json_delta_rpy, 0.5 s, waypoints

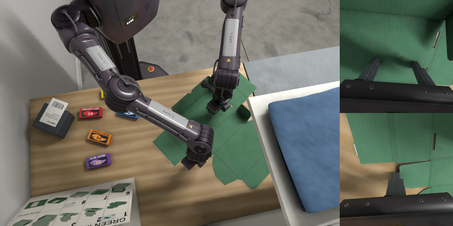R 645 -197 21, 0 3 -100, 4 100 3, 0. L 566 40 15, 6 0 -100, 3 100 0, 75. Base. Camera 679 -381 1054, -23 24 -94, 71 71 1

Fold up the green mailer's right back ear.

{"right": {"position": {"x": 0.0, "y": 14.1, "z": 25.0}, "rotation": {"roll": 15.4, "pitch": -0.6, "yaw": 0.3}}, "left": {"position": {"x": -0.1, "y": -0.3, "z": -9.8}, "rotation": {"roll": -0.3, "pitch": -0.5, "yaw": -0.1}}, "base": {"forward": -0.1, "left": 0.1, "turn_left": 0.0}}
